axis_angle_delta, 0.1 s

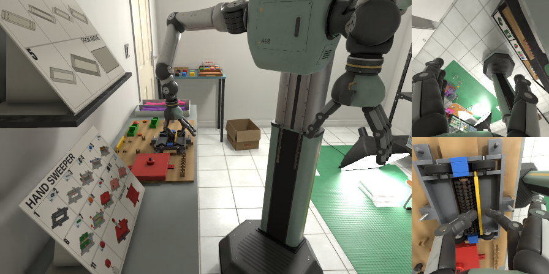R 251 -448 866, -7 4 -100, -72 69 7, 13, tips 0 -15 143, 23 92 138, 0 16 146, -23 90 139. L 455 359 1159, 0 0 -100, 0 -100 0, 126, tips 0 76 145, 23 -74 147, 0 -74 147, -23 -74 147. Base. Camera 1032 502 1400, -66 -63 -41, -69 72 0

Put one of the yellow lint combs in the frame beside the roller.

right position: 0.1 0.0 0.1; rotation: -0.26 -0.68 -0.68 0.1; gripper: 2.2; thumb: 0.0 -0.8 0.2; index: 0.0 0.8 -0.7; middle: 0.0 0.1 0.1; ring: 0.0 1.1 -0.8
left position: 0.0 0.0 0.0
base: 0.0 0.0 0.0
